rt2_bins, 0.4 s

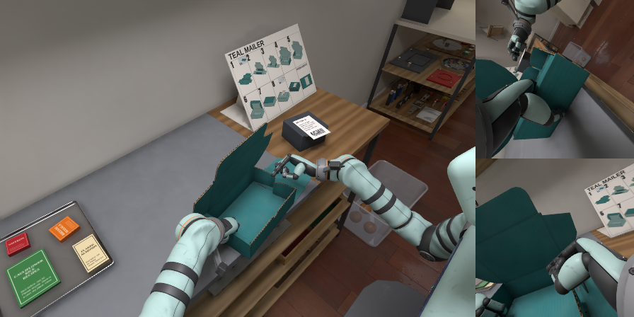R 519 -154 960, 30 91 -27, 95 -28 13, 0, tips 18 37 67, 14 41 105, 5 36 63. L 511 48 868, 25 -3 -97, -6 100 -5, 3, tips 14 -33 103, 18 -49 105, 4 -48 104. Base. Camera 170 332 1575, 52 -51 -68, -70 -72 0

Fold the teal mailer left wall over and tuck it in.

0 120 131 136 101 129 151 255 128 128 128 128 128 128 128 128 128 128 128 128 128 128 128 255 127 128 128 128 129 127 128 128 128 128 128 128
